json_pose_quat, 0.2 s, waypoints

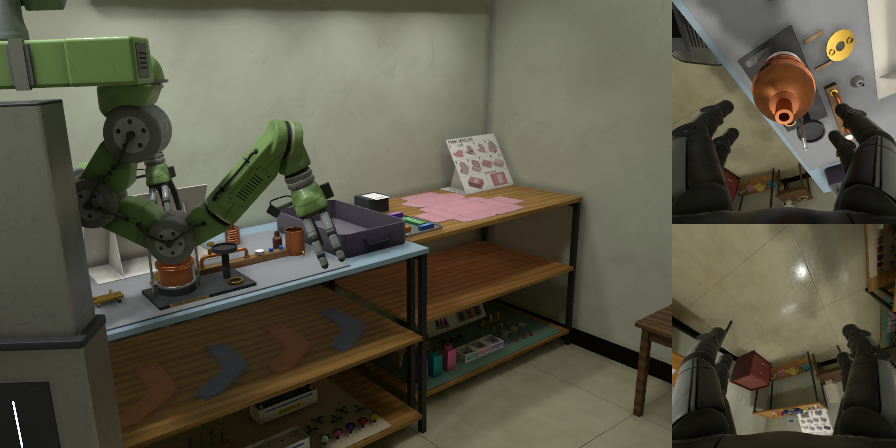R 105 -570 1068, 3 -34 -94, 100 8 0, 126, tips 18 -74 147, 18 74 147, -18 74 147, -18 -74 147. L 592 -88 1040, 2 -14 -99, 100 8 1, 114, tips 18 65 147, 18 -65 147, -18 -64 147, -18 64 146. Base. Camera -1118 -595 1454, 96 1 -26, 0 -100 -4
{"right": {"position": [0.105, -0.570, 1.068], "rotation": [0.127, 0.667, 0.725, -0.116], "gripper": 0.126, "thumb": [0.018, -0.074, 0.147], "index": [0.018, 0.074, 0.147], "middle": [-0.018, 0.074, 0.147], "ring": [-0.018, -0.074, 0.147]}, "left": {"position": [0.592, -0.088, 1.040], "rotation": [0.054, 0.678, 0.732, -0.043], "gripper": 0.114, "thumb": [0.018, 0.065, 0.147], "index": [0.018, -0.065, 0.147], "middle": [-0.018, -0.064, 0.147], "ring": [-0.018, 0.064, 0.146]}, "base": [0.000, 0.000, 0.000]}

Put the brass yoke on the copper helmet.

{"right": {"rotation": [0.127, 0.667, 0.725, -0.117]}, "left": {"position": [0.593, -0.088, 1.041], "rotation": [0.052, 0.678, 0.732, -0.044], "index": [0.018, -0.064, 0.147], "middle": [-0.018, -0.065, 0.147], "ring": [-0.018, 0.065, 0.146]}}
